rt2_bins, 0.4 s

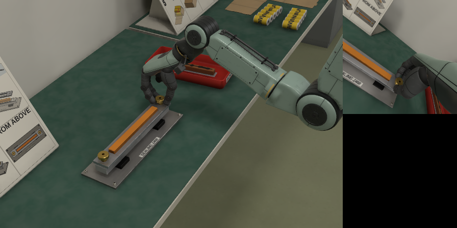R 617 145 921, 0 1 -100, 95 30 0, 20, tips 19 36 148, 31 75 149, 8 75 149, -13 51 68. Camera -263 870 1737, 60 -52 -61, -68 -74 -4

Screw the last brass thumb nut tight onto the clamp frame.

0 127 128 128 127 128 81 245 128 128 128 128 128 128 128 128 128 128 128 128
